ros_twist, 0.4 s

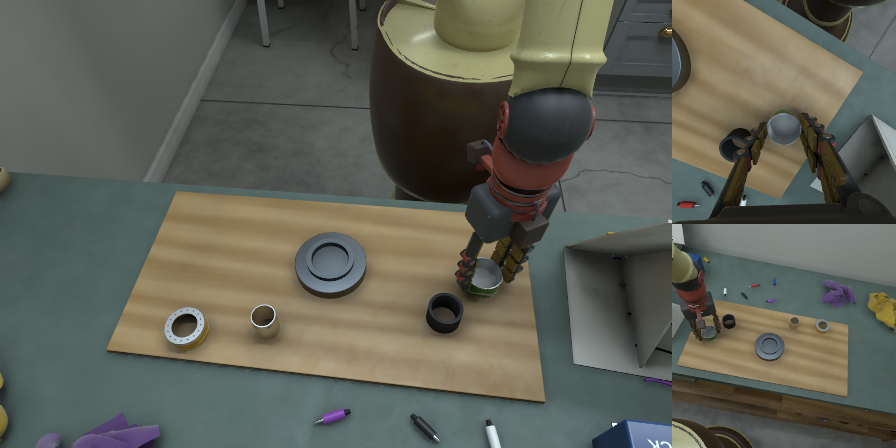R 478 -149 44, 0 0 -100, -17 99 0, 51. Camera 783 -405 633, -60 9 -80, 21 98 -5

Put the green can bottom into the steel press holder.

twist: {linear: {x: -0.039, y: -0.095, z: 0.070}, angular: {x: 0.00, y: 0.00, z: 0.00}}
gripper: {position: 0.041}
